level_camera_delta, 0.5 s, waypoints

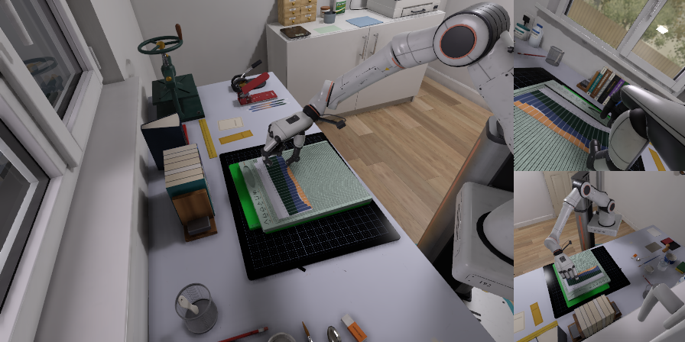R 24 663 734, -29 94 -19, -88 -34 -33, 33, tips 22 29 160, 22 104 162, 9 62 106, -14 57 94, -31 55 84. Camera 731, -5 68 73, 100 8 0

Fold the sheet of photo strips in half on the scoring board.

R483518550500500500501t500500500i500500500m500499500r500500499l500500500
